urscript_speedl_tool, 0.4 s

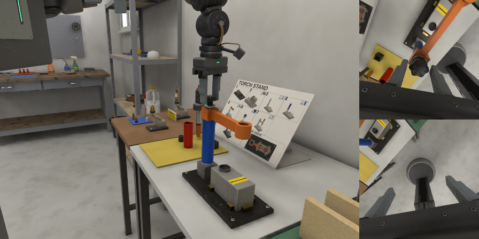R -114 -65 427, 0 100 0, -9 0 -100, 110. L 91 159 725, 0 100 0, -69 0 -72, 49. Camera 432, 0 30 95, 100 0 0

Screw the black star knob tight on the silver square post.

speedl(in_tool([0.000, 0.000, 0.000, 0.00, 0.00, 0.00]), a=5) # right
rq_move(0) # right
speedl(in_tool([0.000, 0.000, 0.000, 0.01, 0.00, -1.00]), a=5) # left
rq_move(142) # left
